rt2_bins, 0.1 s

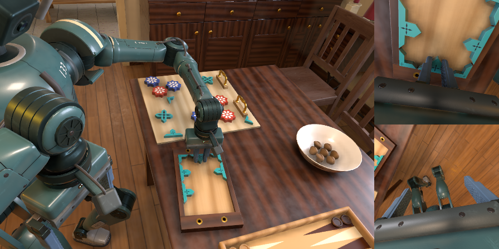R 310 -201 290, 0 0 -100, -18 -98 0, 110. L 449 191 32, 0 0 -100, -93 -37 0, 20. Base. Camera 495 -372 701, -13 72 -68, 97 25 8

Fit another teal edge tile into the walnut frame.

0 128 128 128 128 128 128 0 128 128 128 128 128 128 184 128 128 128
